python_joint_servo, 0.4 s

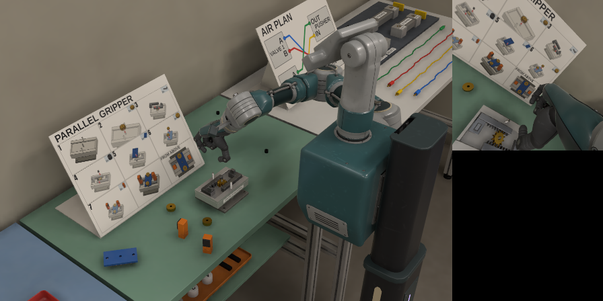R joints 76 39 -79 124 46 -94 82, 491 -42 105, -1 0 -100, 100 -4 -1, 31, tips 16 14 110, 16 76 108, 6 44 74, -10 40 66, -21 39 60. Torso joints 623. Base. Camera -443 1046 1162, 51 -63 -59, -78 -63 0
arm.servo_j([1.329, 0.678, -1.379, 2.165, 0.797, -1.641, 1.426])
arm.gripper.move(0.031)
arm.move_thumb(0.016, 0.014, 0.110)
arm.move_index(0.016, 0.076, 0.108)
arm.move_middle(0.006, 0.044, 0.074)
arm.move_ring(-0.010, 0.040, 0.066)
arm.move_little(-0.021, 0.039, 0.060)
torso.move(0.623)
base.move(0.000, 0.000, 0.000)

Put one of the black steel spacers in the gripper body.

arm.servo_j([1.263, 0.897, -1.318, 2.034, 0.831, -1.365, 1.107])
arm.gripper.move(0.014)
arm.move_thumb(0.017, 0.025, 0.106)
arm.move_index(0.017, 0.068, 0.108)
arm.move_middle(0.006, 0.044, 0.075)
arm.move_little(-0.021, 0.039, 0.059)
